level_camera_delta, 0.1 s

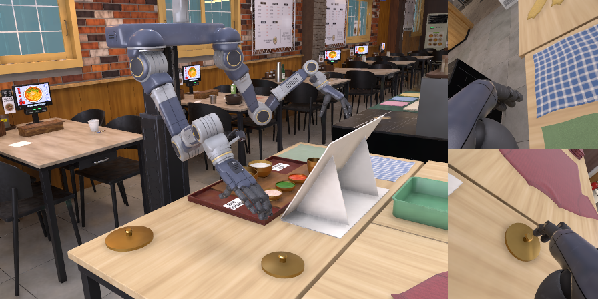R 36 446 941, 0 100 1, 70 1 -71, 96, tips 15 -36 106, 22 129 107, 4 130 108, -13 131 104, -30 124 84. L 482 364 1711, 0 100 0, -94 0 35, 96, tips 15 12 123, 21 -106 124, 4 -106 125, -13 -107 122, -28 -104 102. Base. Camera 547, -1 28 96, 100 4 0

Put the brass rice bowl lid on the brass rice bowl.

R526506460499503500500i500499500m500500500r500500500l500501499 L500500500 B500500500
